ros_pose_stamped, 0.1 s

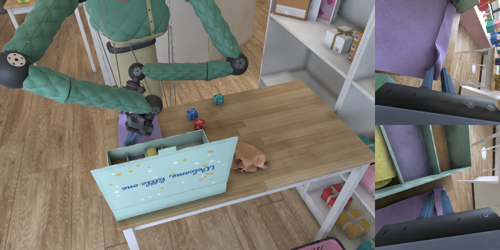R 571 -235 38, 1 -61 -79, -12 -79 61, 18. L 358 -200 37, 42 -57 -71, -12 -80 58, 18. Base. Camera 1492 -334 962, -68 28 -68, 41 91 -4
right_pose: {position: {x: 0.5715, y: -0.2349, z: 0.0382}, orientation: {x: 0.945, y: -0.053, z: 0.026, w: 0.323}}
right_gripper: {position: 0.0185}
left_pose: {position: {x: 0.3583, y: -0.1996, z: 0.0373}, orientation: {x: 0.924, y: 0.011, z: 0.222, w: 0.312}}
left_gripper: {position: 0.0182}
base: {forward: 0.0000, left: 0.0000, turn_left: 0.000}

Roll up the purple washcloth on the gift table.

right_pose: {position: {x: 0.5691, y: -0.2372, z: 0.0484}, orientation: {x: 0.963, y: -0.064, z: 0.022, w: 0.260}}
left_pose: {position: {x: 0.3624, y: -0.2040, z: 0.0490}, orientation: {x: 0.949, y: -0.012, z: 0.191, w: 0.251}}
base: {forward: 0.0000, left: 0.0001, turn_left: 0.000}
